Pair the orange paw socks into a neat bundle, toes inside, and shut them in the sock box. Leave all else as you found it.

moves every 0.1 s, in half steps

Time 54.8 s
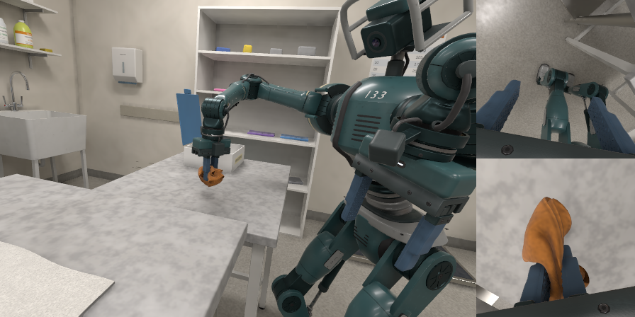C514 R482565433500600500578500562013e511489504 L549543327493598517463482591080e620502287

R507438593500480500500e546476581
R506444601500478500500e554482584
R505452605500478498500e558494582
R507464611502478498500e562506581
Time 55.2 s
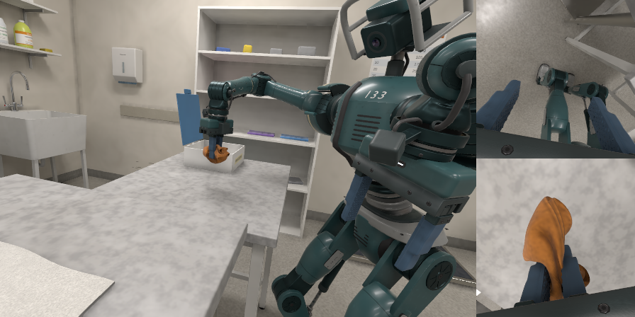C514 R484551456499600499567501574013e522486522 L549543327493598517463482591080e620502287

R507476613502476500500e565514575
R506490615502476500500e567520569
R506500617500476498500
R506506617500474498500
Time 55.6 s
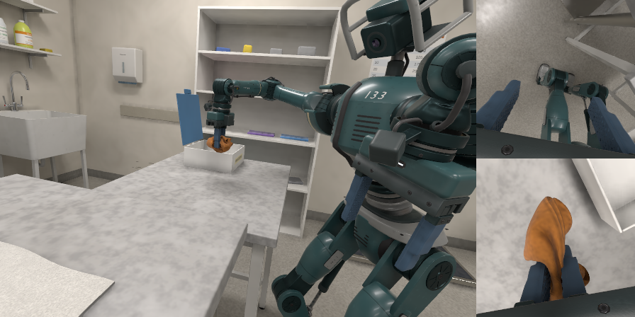C514 R485548481500600499553501585013e536490537 L549543327493598517463482591080e620502287

R504504617502474500500
R506504617502474500500
R506504615502476500500
R505506611502478500500
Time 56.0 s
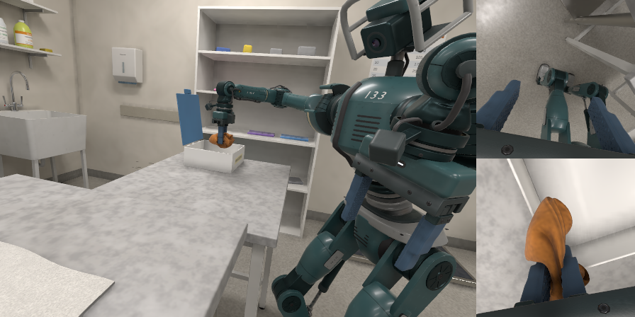C514 R486549506499600499537501593013e550498546 L549543327493598517463482591080e620502287

R504506601500480500500
R503504575500484498500
R504502545502490498500
R500500520
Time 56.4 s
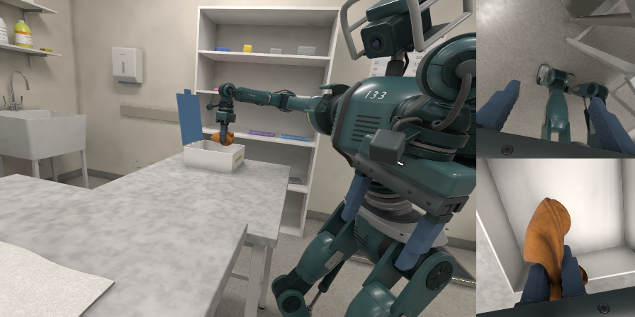C514 R486550522500600499526501597013e557502549 L549543327493598517463482591080e620502287

hold
hold
hold
hold
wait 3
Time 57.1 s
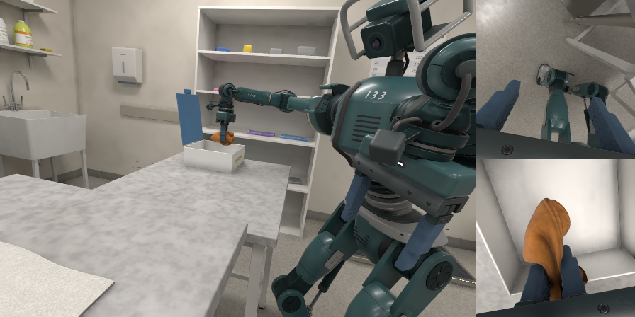C514 R486550523500600500526500597013e557502549 L549543327493598516463482591080e620502287

R491516509
R482536520
R477562524
R480580522
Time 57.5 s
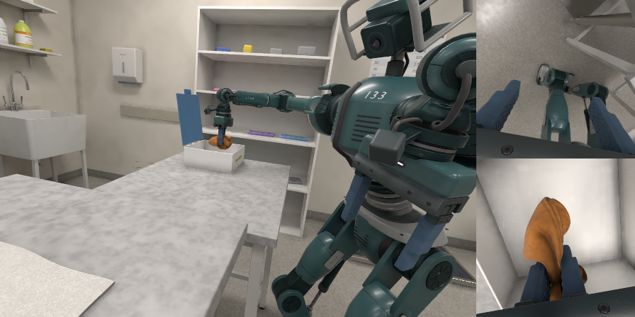C514 R483557526500600500526500597013e555502549 L549543327493598517463482591080e620502287

R489590513
R497588506500498502500
R500566500e490500495
R500540500500500500540e492498495
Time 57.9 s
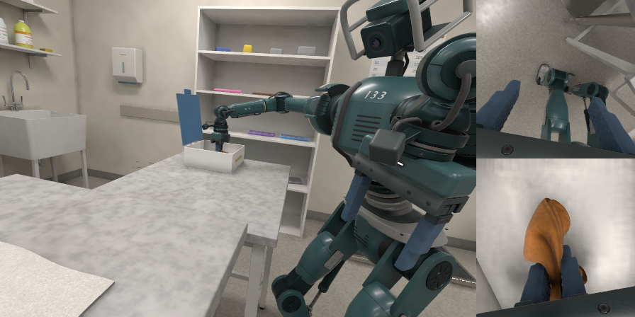C514 R482574528500600500525500597013e553503548 L549543327493598517463482591080e620501287

R500516500500500500540e496498496
R500504500500500502540e504502500
R500498500500500502540e504500500
R500500500500500500540e500498500
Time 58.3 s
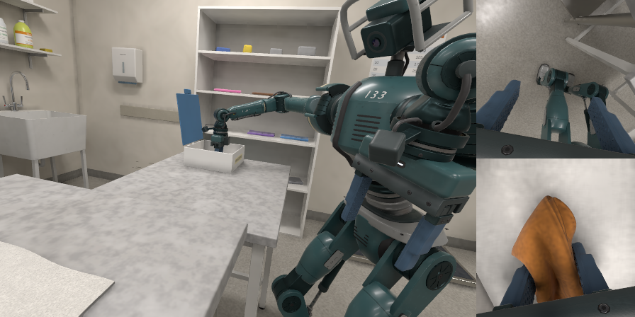C514 R482576528499600500525500597045e553502548 L549543327493598517463482591080e620502287

R500500500500500500540
R500500500500500500535
hold
hold
